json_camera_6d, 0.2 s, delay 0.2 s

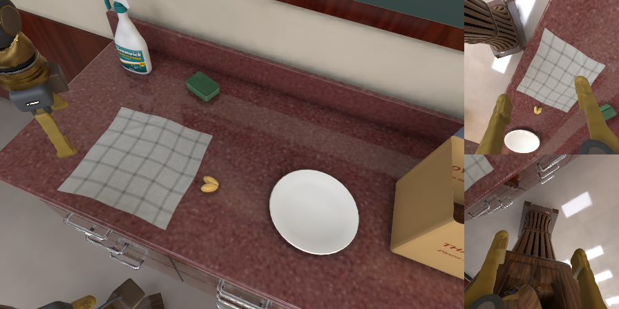R -173 241 346, -5 53 84, 39 79 -47, 100. L -307 -52 518, -5 54 84, -39 -79 48, 100. Camera 1574, 6 -53 -85
{"right": {"position": [-0.173, 0.241, 0.346], "rotation": [0.918, -0.306, 0.252, 0.393, 0.788, -0.475], "gripper": 0.100}, "left": {"position": [-0.307, -0.052, 0.518], "rotation": [-0.918, 0.306, -0.252, -0.393, -0.786, 0.477], "gripper": 0.100}}

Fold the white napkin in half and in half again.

{"right": {"position": [-0.172, 0.243, 0.346], "rotation": [0.918, -0.306, 0.252, 0.393, 0.788, -0.475], "gripper": 0.100}, "left": {"position": [-0.302, -0.044, 0.523], "rotation": [-0.889, 0.360, -0.285, -0.456, -0.761, 0.461], "gripper": 0.059}}
